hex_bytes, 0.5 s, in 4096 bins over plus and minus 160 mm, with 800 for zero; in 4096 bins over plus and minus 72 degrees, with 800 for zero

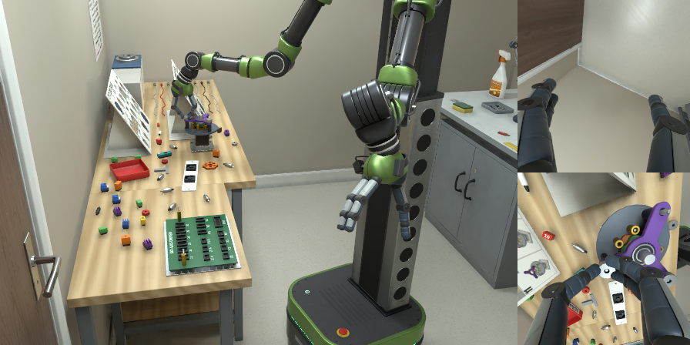R -299 704 2010, 6 100 -1, 100 -6 -1, 9, tips 0 -13 144, 12 11 145, -12 16 146. L 230 513 829, -15 88 -46, 88 33 35, 126, tips 0 75 145, 12 -74 147, -12 -74 147. Base. Camera 1654, 0 43 90, 100 -1 0

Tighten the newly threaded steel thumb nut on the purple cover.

8008047FC800800800D498006C58658008F084080093285E800800800800800800000800800800800800800800800800800800800
